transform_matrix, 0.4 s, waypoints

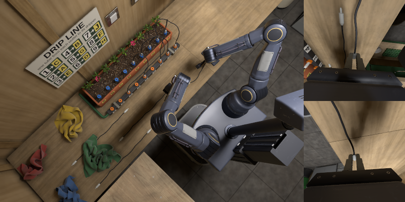R 377 -269 70, 3 -43 -90, 100 -6 6, 11. L 388 134 71, 1 42 -91, -100 -2 -2, 11. Base. Camera 275 393 1307, 14 -15 -98, -72 -69 0
right matrix: 0.077 0.997 0.029 0.377 0.900 -0.057 -0.433 -0.269 -0.430 0.059 -0.901 0.070; gripper: 0.011
left matrix: 0.030 -1.000 0.008 0.388 -0.905 -0.024 0.425 0.134 -0.424 -0.020 -0.905 0.071; gripper: 0.011
base: 0.000 0.000 0.000

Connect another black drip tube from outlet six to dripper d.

right matrix: 0.368 0.913 0.175 0.403 0.924 -0.338 -0.182 -0.194 -0.107 0.229 -0.968 0.113; gripper: 0.000
left matrix: 0.120 -0.991 0.054 0.444 -0.989 -0.114 0.093 0.159 -0.086 -0.064 -0.994 0.142; gripper: 0.000
